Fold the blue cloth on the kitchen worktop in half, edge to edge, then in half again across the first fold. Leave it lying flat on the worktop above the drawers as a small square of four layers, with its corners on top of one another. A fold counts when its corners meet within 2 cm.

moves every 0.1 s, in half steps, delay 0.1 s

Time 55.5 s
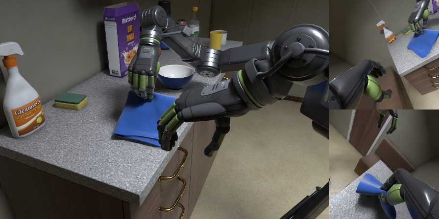C529 R493587422499600496480496402004t514531625i519550625m504551626r487547622l472549609e544583481 L515569342484598506594517469049t514485624i521421625m503421625r488420622l472418609e603532279

hold
hold
hold
hold
hold
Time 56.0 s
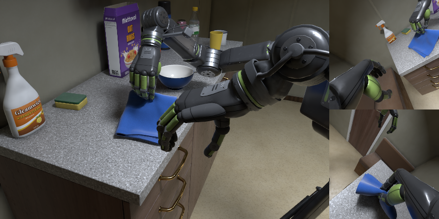C529 R493588422499600496480496402004t514531625i519550625m504551626r487547622l472549609e545583482 L515569342484599506594517469049t514485624i521421625m503421625r488420622l472418609e603532279

hold
R507500513500516500500
R510506531500532500500e532498545
R512510540500536500500e542496555
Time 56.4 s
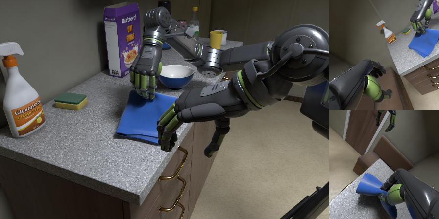C529 R494588424499600496472496404004t514531625i519550625m504551626r487547622l472549609e546583484 L515569342484599506594517469049t514485624i521421625m503421625r488420622l472418609e603532279

R515512544500536500500
R516516550498536500500
R517522556498534500500
R518526558500526500500
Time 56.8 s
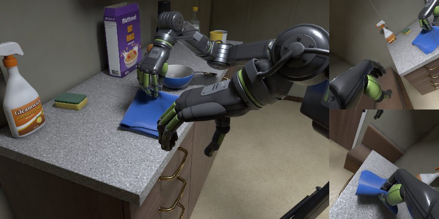C529 R497592435498600496446495416004t512531625i519550625m504551626r487547622l472549609e557582497 L515569342484598506594517469049t514485624i521421625m503421625r488420622l472418609e603532279

R517528556500518500500
R517530554498510502500e558502535
R517532554
R517534556500496500500
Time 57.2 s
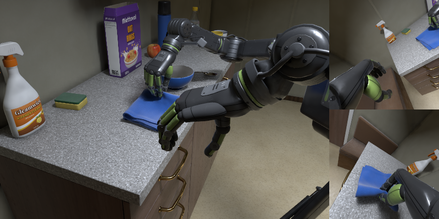C529 R500599447496600495437494423004t512531625i519550625m504551626r487548622l472549609e571579508 L515569342484598506594517469049t514485624i521421625m503421625r488420622l472418609e603532279

R519534555500490500500
R522530557500484500500
R521524553502480500500
R515514532502486500500
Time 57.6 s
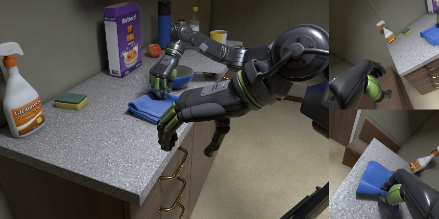C529 R504606460496600494444493417004t512531625i519550625m504551626r487548622l472549609e579589508 L515569342484598506594517469049t514485624i521421625m503421625r488420622l472418609e602532279

hold
hold
hold
hold
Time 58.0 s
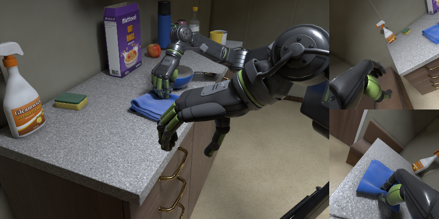C529 R505607462497600494448493415004t513531625i519550625m504551626r487548622l472549609e581591508 L515569342484598506594517469049t514485624i521421625m503421625r487420622l472418609e602532279

Re497508495
Re493520487
Re492528481
R501484496e484516483
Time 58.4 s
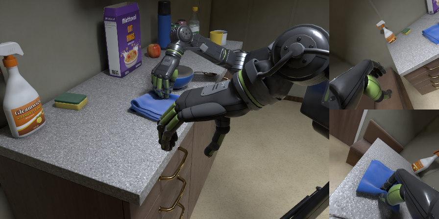C529 R505607462497600494448494415004t513531625i519550625m504551626r487548622l472549609e580593506 L515569342484598506594517469049t514485624i521421625m503421625r488420622l472418609e602532279

R497448484e471482498
R492422473500498500500
R489414466500496500500
R486420462500496500500
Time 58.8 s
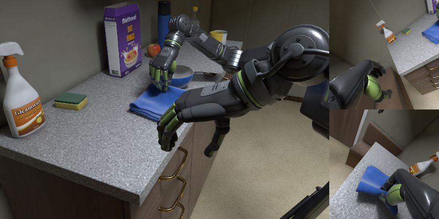C529 R503596458497600494449494414004t513531625i519550625m504551626r487548622l472549609e574590505 L515569342484599506594517469049t514485624i521421625m503421625r488420622l472418609e603532279

R485430458
R485440456498498502500
R482446453
R481450449498498500500
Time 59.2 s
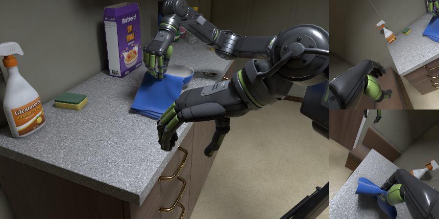C529 R499582449497600495451494413004t513531625i519550625m504551626r487547622l472549609e566575506 L515569342484598506594517469049t514485624i521421625m503421625r488420622l472418609e603532279

R478452441498498500500
R474452432496498503500
R473456426
R472464422498498502500
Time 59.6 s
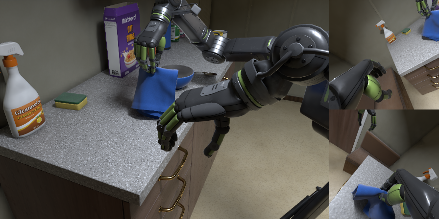C529 R493572436497600493452492413004t513531625i519550625m504551626r487547622l472549609e552574495 L515569342484599506594517469049t514485624i521421625m503421625r488420622l472418609e602532279

R469472419498496502500
R467480417496498503500
R467488419495500503500
R467490419493498506500
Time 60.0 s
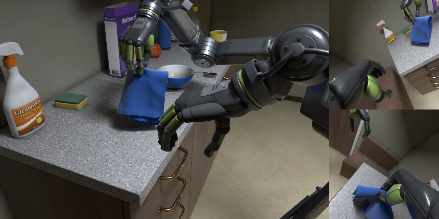C529 R485567418496600491454491412004t513532625i519550625m504551626r487547622l472549609e540572479 L515569342484599506594517469049t514485624i521421625m503421625r488420622l472418609e603532279

R469490417493498506500
R469492417493500506500
R467494419493500506500
R467494419493498506500
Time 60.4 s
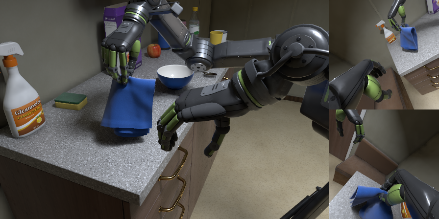C529 R477566399494599486455485412004t513532625i519550625m504551626r487547622l472549609e533571465 L515569342484599506594517469049t514485624i521421625m503421625r488420622l472418609e603532279

R467494417493498504500
R467494417493498504500
R467494417493500506500
R467496419493500506500
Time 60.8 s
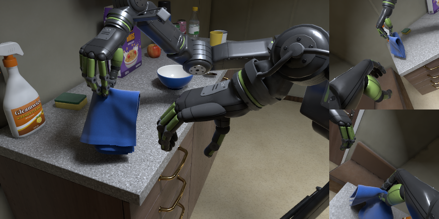C529 R469566381492598482457480412004t513532625i519550625m504551626r487547622l472549609e529568451 L515569342484599506594517469049t514485624i521421625m503421625r488420622l472418609e603532279

R467498419493498506500
R468506421493496506500
R468516423493494506500
R469532427491494506500
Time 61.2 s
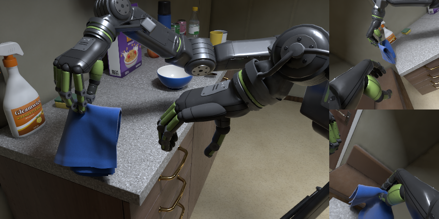C529 R461567363490597477459475412004t513532625i519550625m504551627r487547622l472549609e528562435 L515569342484598506594517469049t514485624i521421625m503421625r488420622l472418609e603532279

R475548440491496504500
R484568462495496503500
R492582483
R497590495498498500500
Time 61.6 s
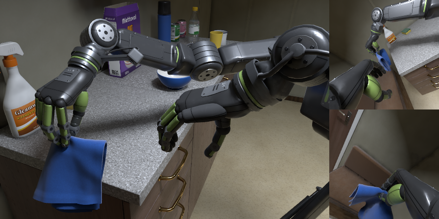C529 R456580351489595473464470412004t513532625i519550625m504551627r487547622l472549609e530561423 L515569341484598506594517469049t514485624i521421625m503421625r488420622l472418609e603532279

R500588500498498500500
R503586505
R506574507
R505538505
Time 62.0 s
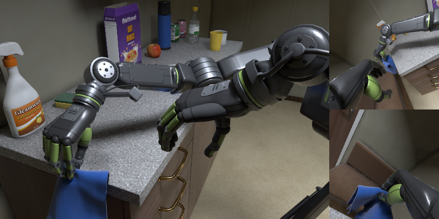C529 R456600351489595472464470412004t513532625i519550625m504551627r487547622l472549609e531572423 L515569342484598506594517469049t514485624i521421625m503421625r488420622l472418609e603532279

R505506503
hold
hold
hold
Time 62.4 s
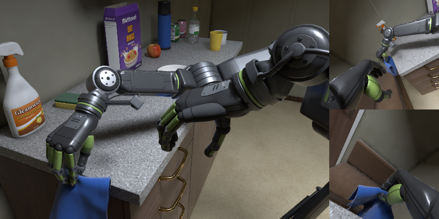C529 R456603351489595472464469412004t513532625i519550625m504551627r487547622l472549609e532576424 L515569342484598506594517469049t514485624i521421625m503421625r488420622l472418609e603532279

hold
hold
R505496503
hold
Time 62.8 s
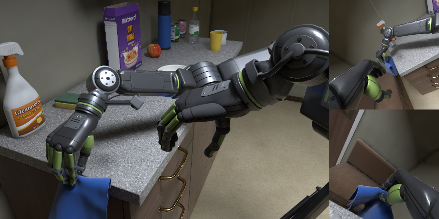C529 R456603351489595472464470412004t513532625i519550625m504551627r487547622l472549609e532576424 L515569342484598506594517469049t514485624i521421625m503421625r488420622l472418609e603532279

hold
hold
hold
hold
